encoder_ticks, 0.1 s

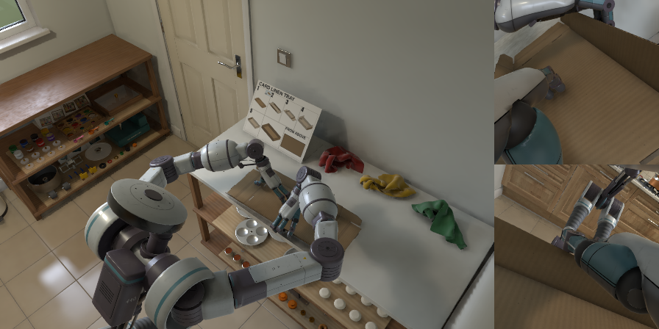R joints 120 30 -94 80 123 -107 -121, 687 -109 805, -11 1 -99, -99 9 11, 0, tips 83 118 99, 33 101 130, 7 105 137. L joints 98 36 -61 87 96 -75 -49, 777 77 797, 0 -1 -100, 3 100 -1, 119, tips 22 45 130, 30 -159 130, 5 -160 131. Torso joints 306. Base. Camera -144 -809 2293, 47 53 -71, 71 -70 -6
3410,2384,979,2961,3447,831,675,0,83,118,99,33,101,130,7,105,137,3167,2462,1356,3042,3142,1189,1490,119,22,45,130,30,-159,130,5,-160,131,306,0,0,2048

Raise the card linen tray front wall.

3411,2382,977,2955,3446,831,672,0,84,117,99,33,100,129,7,104,137,3173,2457,1345,3036,3127,1183,1499,119,21,45,130,30,-159,130,3,-155,135,306,0,0,2048
